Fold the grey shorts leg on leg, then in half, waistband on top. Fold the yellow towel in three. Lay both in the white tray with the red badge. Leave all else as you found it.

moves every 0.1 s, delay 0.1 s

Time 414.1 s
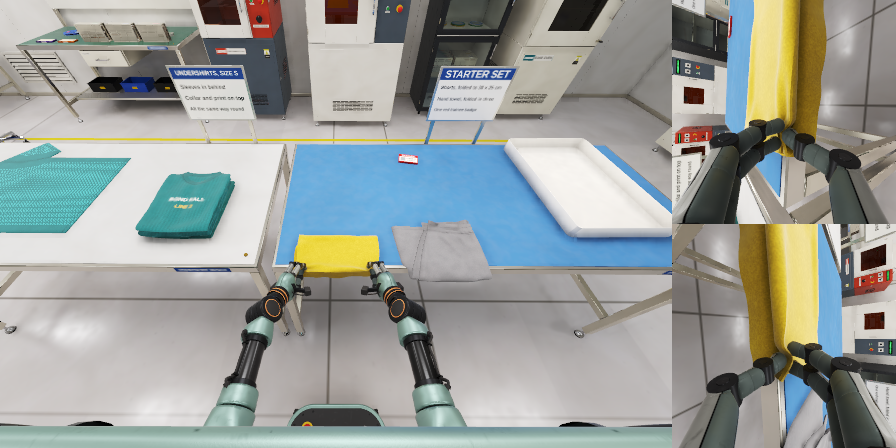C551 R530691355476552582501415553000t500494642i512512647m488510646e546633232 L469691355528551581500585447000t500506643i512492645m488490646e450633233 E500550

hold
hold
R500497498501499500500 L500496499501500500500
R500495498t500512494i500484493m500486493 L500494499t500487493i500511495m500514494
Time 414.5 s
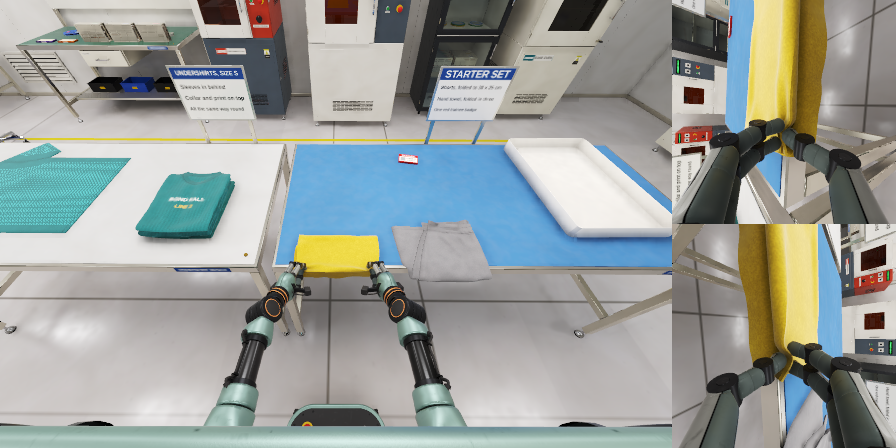C551 R530691355476551582501415553000t500494642i512512647m488510646e546633232 L469691355528551581500585447000t500506643i512492645m488490646e450633233 E500550

R500496498501500500500t500508497i500488495m500490495 L500495498501500500500t500491496i500507497m500510496
R500497498t500497501i500497498m500499498 L500497497t500502500i500498500m500501499
R500498497501500500500t500490503i500503499m500505500 L500498497501500500500t500509502i500493501m500495500
R500498497502500500500t500489503i500504499m500505500 L500498498502500500500t500510503i500492502
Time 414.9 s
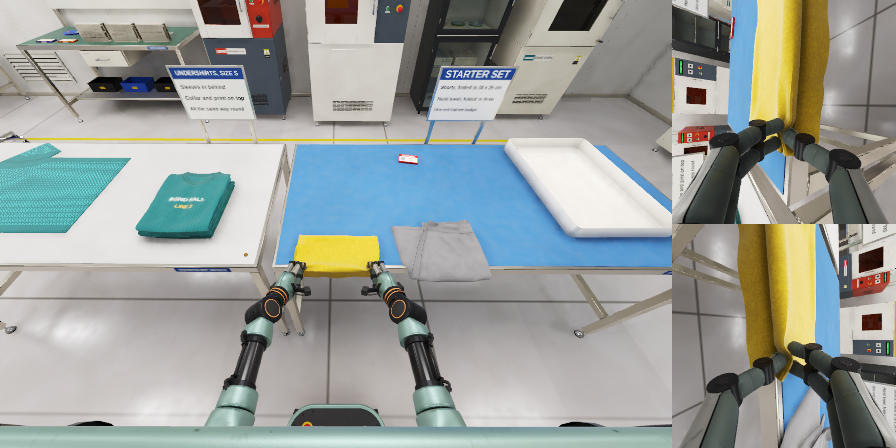C551 R530690355476551583500415552002t500492643i512512647m488511646e546633231 L469690355528550582500585448002t500508643i512491645m488489646e450633232 E500550

R500499496t500487503i500508500m500509501 L500498497t500513503i500490502m500492501
R500499495501500500500t500493501i500505500m500505500 L500499496501500500500t500507501i500494501m500495501
R500498495502500500500t500494500i500506500m500506500 L500499495502500500500t500506500i500494500m500494500
R500499496502500500500m500504500 L500499495502500500500t500502500i500497500
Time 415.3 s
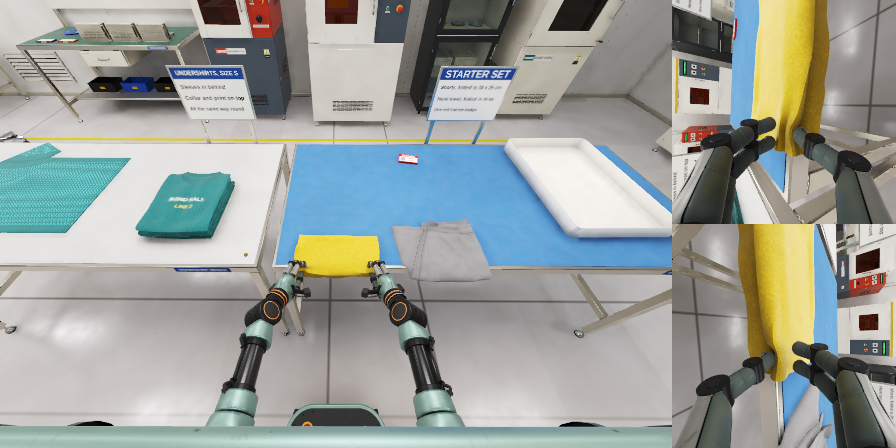C551 R530690353476549584500414550021t500480646i512518646m488518646e546633229 L469689354528548583500586450022t500520646i512482647m488482647e450633230 E500550

R500499496502500500500t500495500i500506500m500505500 L500499495502500500500t500505500i500495500m500494500
R500500495502500500500m500504500 L500499496502500500500t500503500m500496500
R500501495503500500500t500495500i500506500m500506500 L500501495502500500500t500506500i500494500m500494500
R500501495503500500500t500496500 L501502495503500500500t500503500i500497500m500497500
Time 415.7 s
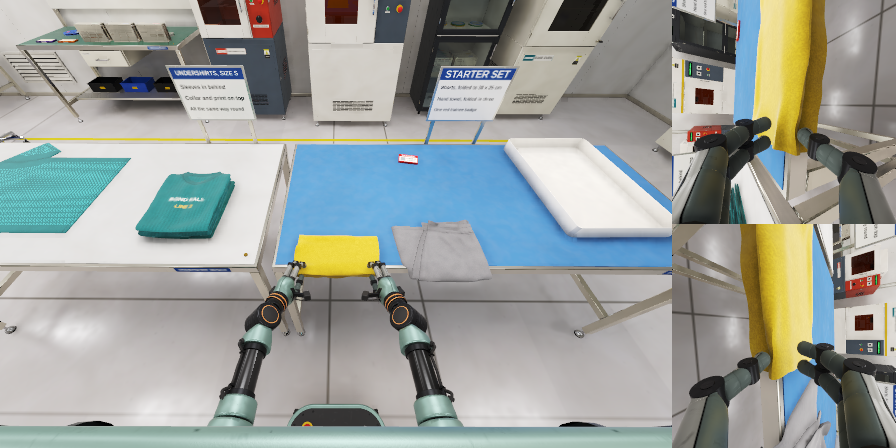C551 R530689352476547585500412548031t500475645i512523646m488523646e546633228 L469689352528546584500588452030t500524646i512477647m488477647e450633229 E500550

R500502495502500500500t500495500i500505500m500506500 L501502495503500500500t500506500i500494500m500494500
R500502496503500500500t500496500 L500502496503500500500t500503500i500497500m500497500
R500503498t500495500i500505500m500505500 L500502497t500506500i500493500m500494500
R500503499502500500500t500496500 L499503498502500500500t500503500i500497500m500497500
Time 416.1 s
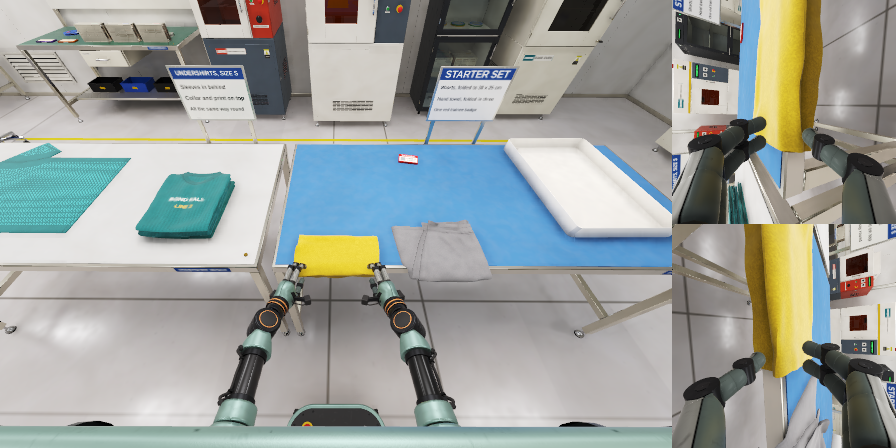C551 R530691350476543587500410544041t500470646i512529646m488529646e546633227 L470691351528543586500590456041t500530646i512472647m488472647e450633228 E500550

R500503499502500500500t500494500i500506500m500506500 L500504499502500500500t500506500i500493500m500493500
R500504499502500500500t500496500m500504500 L500504500502500500500t500503500i500497500m500497500
R500504499502500500500t500495500i500506500m500505500 L500504499502500500500t500506500i500494500m500494500
R500504499m500504500 L500503499502500500500t500503500i500497500m500497500
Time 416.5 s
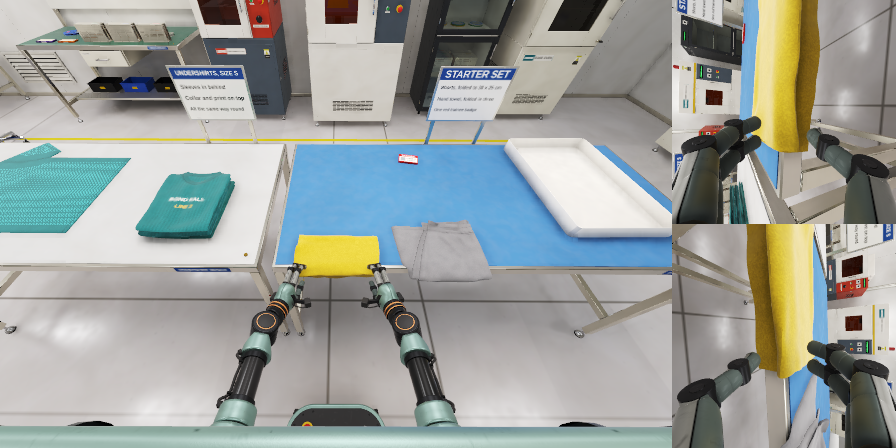C551 R530693350476540588500409542053t500464645i512534646m488535646e547633228 L470693350528540587500591458052t500535646i512466647m488466647e449633229 E500550

R500504499502500500500t500496500i500504500m500504500 L500504499502500500500t500504500i500495500m500495500
R500504499t500497500m500503500 L500504500t500503500
R500504500502500500500 L500504500501500500500t500503500m500497500
R500503501t500498500i500502500m500502500 L500503500502500500500i500498500m500498500
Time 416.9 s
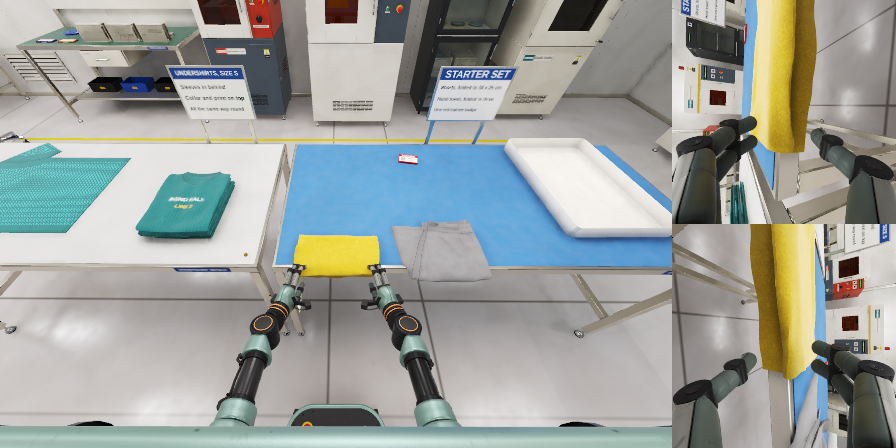C551 R530695350476538589500408539061t500460645i512539646m488538646e547633229 L469695351528538588500592460061t500539646i512462647m488462647e449633230 E500550

R500503501501500500500t500499500 L500503501502500500500
R500502501502500500500 L500502501502500500500
R500501500 L500501500
hold
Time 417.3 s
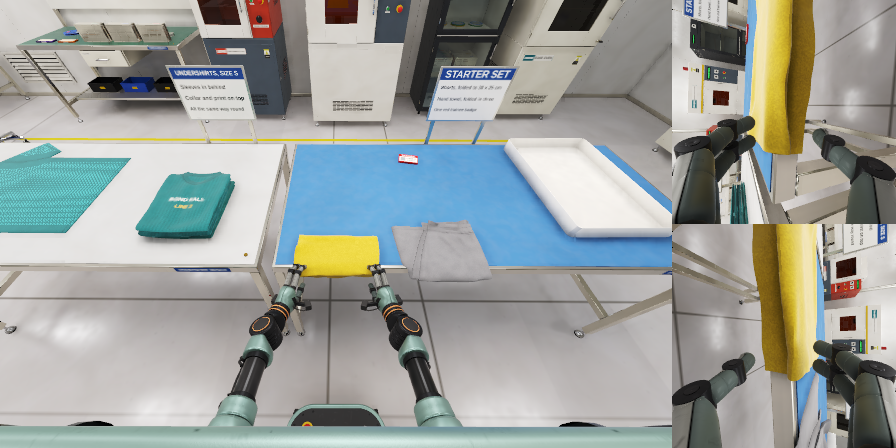C551 R530696351476536590500407537064t500459645i512540646m488540646e548633231 L469696351528536589500593463063t500540646i512460647m488461647e448633232 E500550

hold
hold
R500501501t500497500i500503500m500503500 L500501501t500503500i500497500m500497500
R500504503500499500500t500496500i500504500m500504500 L501504503t500504500i500496500m500496500
R500504505t500495500i500505500m500505500 L500504504500499501500t500505500i500495500m500495500
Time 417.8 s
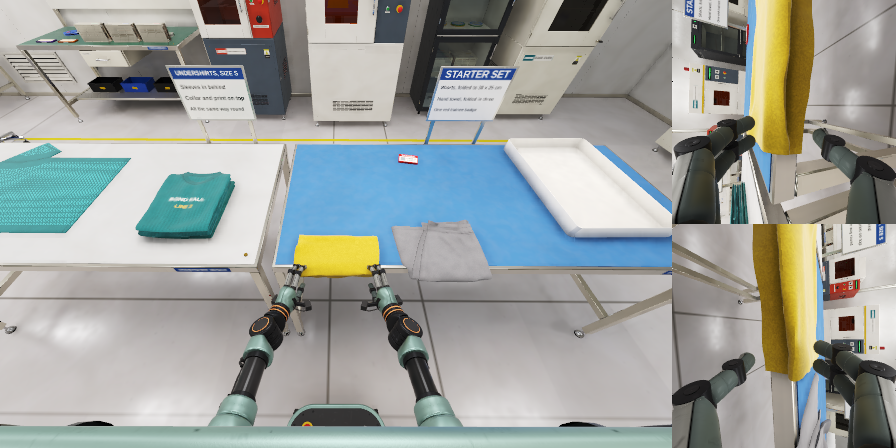C550 R530697352476536590500407537066t500458645i512541646m488541646e548633232 L469697352528536589500593463066t500542646i512459647m488459647e448633233 E500550

R500503505 L500503505
R500501504499500500500t500497500i500503500m500503500 L500502505499500500500t500503500i500497500m500496500
R500500504t500497500i500503500m500503500 L500500504t500503500i500497500
R500499505 L500499504m500497500
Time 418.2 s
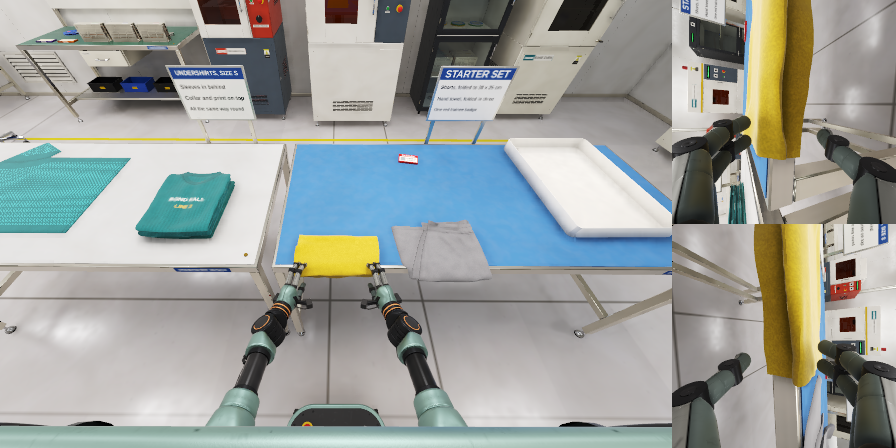C551 R530698354475537590500407538074t500454645i512545646m488545646e548633235 L469698354527537589500593462074t500546646i512455647m488455647e448633236 E500550

R500499506t500497500i500503500m500503500 L500499505t500503500i500497500
R500498506t500498500m500502500 L500498507m500498500
R500498507m500502500 L500499507m500498500
R500499507 L500499507
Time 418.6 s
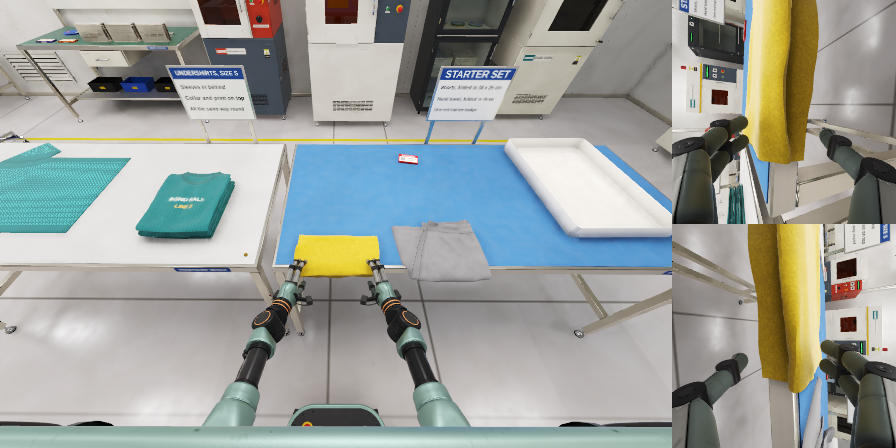C551 R530698356475537590500407538080t500451646i512548646m488548647e549633238 L470698357527537589500593462080t500549646i512452647m488452647e448633239 E500550

R500499507 L500498507
R500499508 L500498508
R500498508 L500499508
R501499504 L500499505
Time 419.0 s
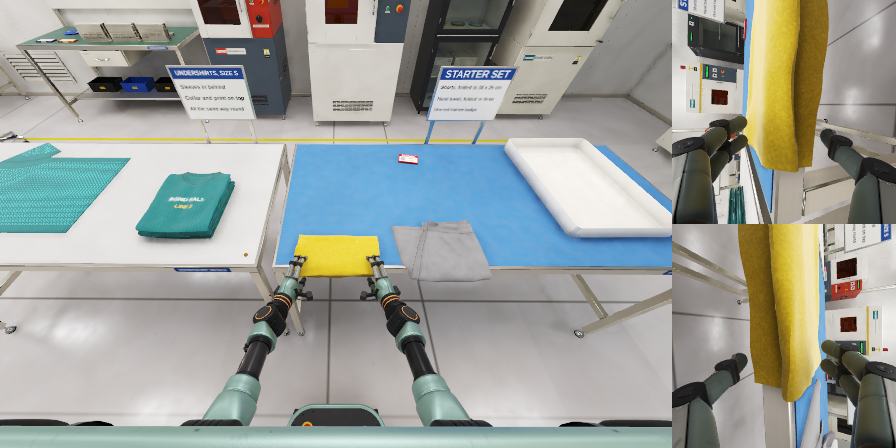C551 R530698360475537590500407538081t500451646i512548646m488549647e549633241 L470698360527537589500593462081t500549646i512452647m488452647e448633241 E500550

hold
R500499499
hold
Rt500501500i500499500m500499500 Lt500499500m500501500
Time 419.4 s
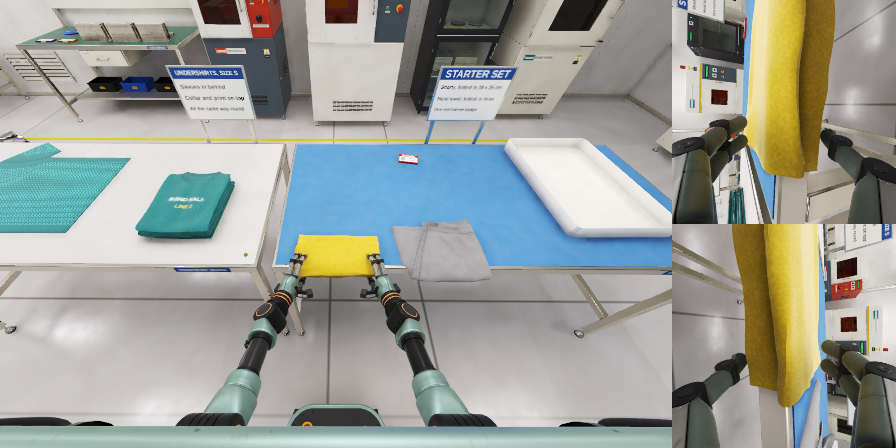C551 R530698361475537590500407538081t500451646i512548646m488549647e549633242 L470698361527537589500593462081t500549646i512452647m488451647e448633243 E500550

R500497500 L500497500
R500495500501499500500 L500495500501499500500m500500499
R500495499t500504500i500496500m500497500 L501495499t500496500i500503500m500503500
R500495498t500503500i500497500m500497500 L501495498t500498500i500502500m500503500
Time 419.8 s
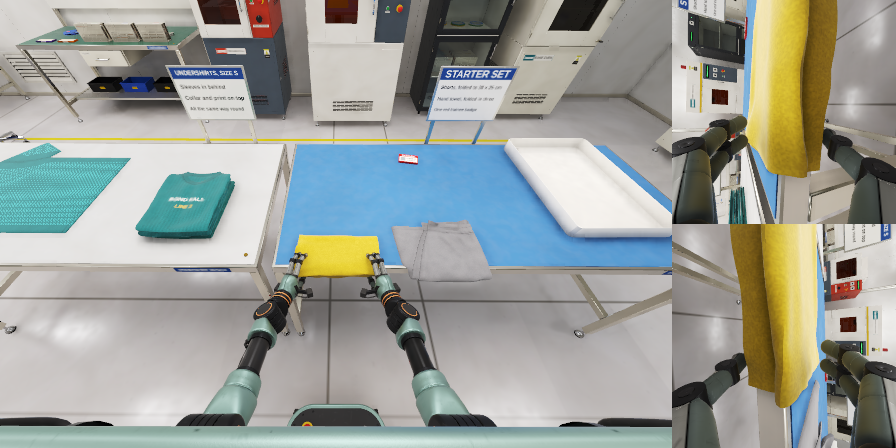C551 R530697361474536590500407537079t500451646i512548646m488548647e549633241 L470697361527536589500593463080t500548646i512452647m488452646e449633242 E500550

R500495498t500504500i500496500m500496500 L500495498t500496500i500503500m500504501
R500496497t500510500i500492500m500492500 L500497497t500490499i500508499m500509500
R500497497t500499500i500498500m500498500 L500497496t500501500i500500499m500501500
R500497496t500506500i500492500m500493500 L500496496t500493499i500507499m500508499
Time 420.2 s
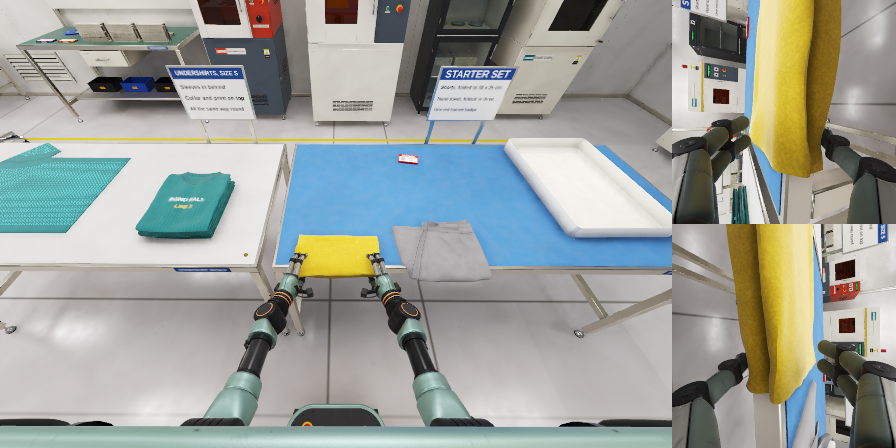C551 R530696360474536590500407537066t500459646i512542646m488542646e549633240 L470696361527536589500593463067t500541645i512457647m488458647e449633240 E500550

R500496496t500498500i500501500m500501500 L500496496t500502500i500501500m500499500
R500496496t500501500i500499500m500499500 L500497496i500501500m500501500
R500497496i500502500 L500497496t500501500i500500501
R500497495t500501500i500499500 L500497495t500499500m500501500
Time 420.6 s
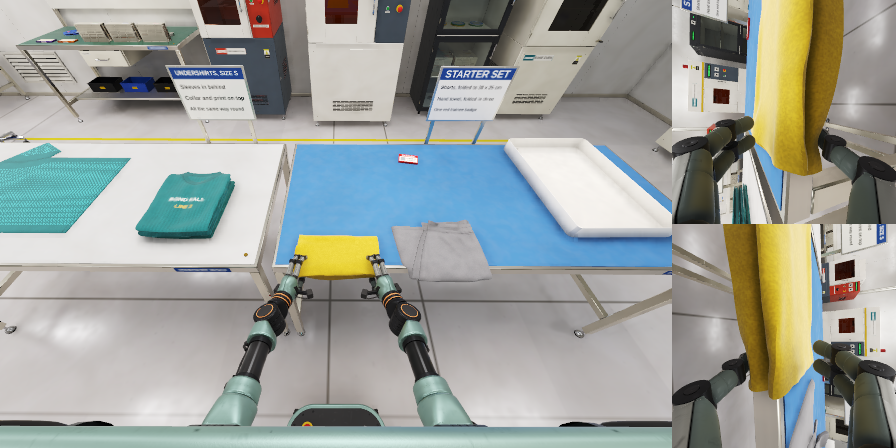C551 R530695359474536590500407537065t500458646i512540646m488541647e549633238 L470695359526536589500593463066t500542645i512459646m488460647e449633238 E500550

R500497495t500504500i500497500m500497500 L500497495t500495500i500504500m500503500
R500497496t500501500i500500501m500499500 L500496496t500498500i500502500m500501500
Rt500504499i500497500m500497500 Lt500496500i500503500m500504500
R500498499t500499500i500501500m500499500 Lt500501500i500499500m500499500
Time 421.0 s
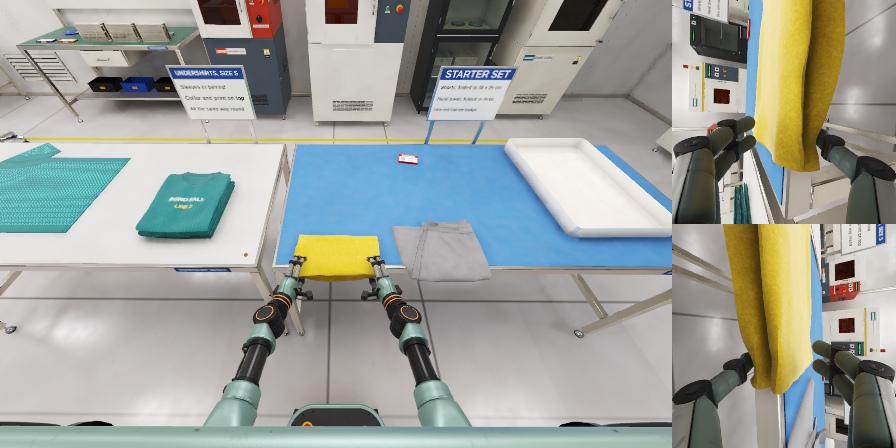C551 R530694358474536590500407537062t500460646i512539647m488539647e549633236 L470694358526536589500593463061t500539645i512461647m488461647e449633237 E500550

Rt500499500m500499500 Li500499500m500499500
Ri500501500m500501500 Li500499500
hold
R500499498t500501500m500499500 Li500501500m500501500
R500499497500500501500m500499500 L500498498
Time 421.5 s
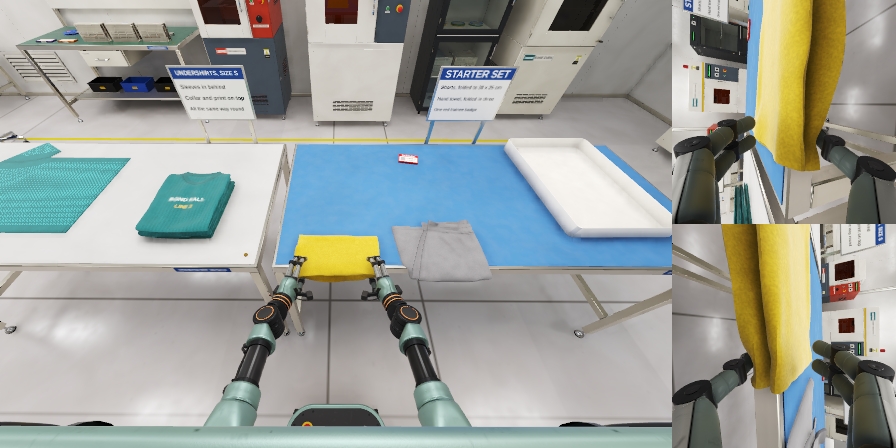C551 R530694358474536590500407537062t500460645i512539646m488539647e549633236 L470694358527536589500593463062t500540645i512461647m488461647e449633237 E500550

R501498496 L500496498500500501500t500499500
R501498495i500499500 L500496497
R500498494 L500496497
R500497494t500504500i500497500m500497500 L500497498t500496500i500503500m500503500
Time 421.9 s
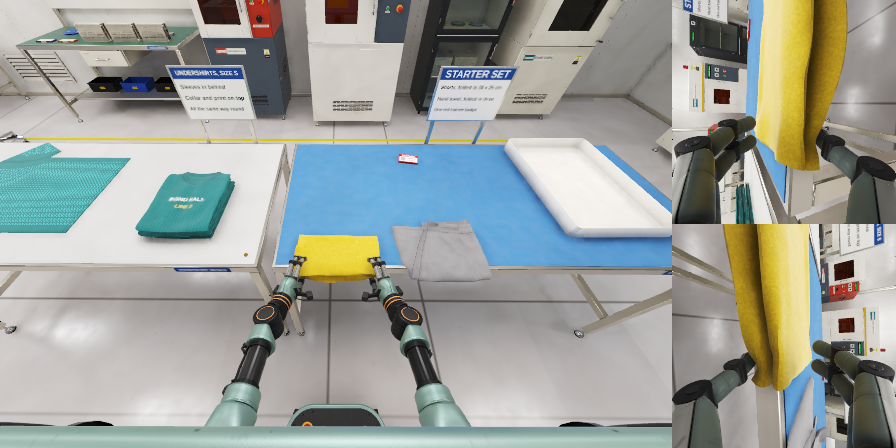C551 R530694356474536590500407537061t500461646i512539646m488538647e549633234 L470693357526536589499593463061t500540645i512462647m488462647e449633235 E500550

R500497495t500502500i500498500m500498500 L500496498t500499500i500501500m500501500
R500498495t500504500i500497500m500497500 Lt500496500i500503500m500503500
R500497495t500501500i500499500m500499500 L500497499t500499500i500501500m500501500
R500496495t500499500 L500497499
